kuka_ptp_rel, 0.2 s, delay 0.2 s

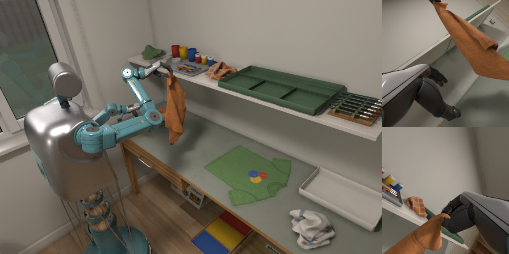R joints 81 2 -49 98 -28 -111 45, 577 -120 1383, 68 -40 -62, 53 -31 79, 0, tips 13 46 121, 22 57 125, 3 57 124. L joints 16 24 -18 121 22 -45 8, 529 132 1064, 58 -28 -77, -69 33 -64, 70, tips 15 -4 124, 21 -89 126, 4 -89 126. Torso joints 388. Base. Camera -234 -1224 1875, 55 65 -52, 73 -68 -9

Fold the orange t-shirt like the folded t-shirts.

L: GRIP(70.1)
